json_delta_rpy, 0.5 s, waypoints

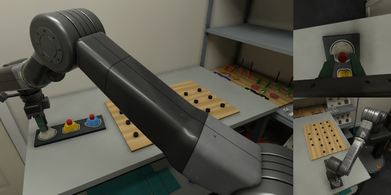R 641 419 60, 0 0 -100, 100 0 0, 34. Base. Camera -32 250 519, 80 -31 -52, -37 -93 -2

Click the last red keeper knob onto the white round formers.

{"arm": {"position": {"x": -0.6, "y": -5.7, "z": 48.8}, "rotation": {"roll": -0.1, "pitch": 0.1, "yaw": 0.0}, "grip": 0.67}}
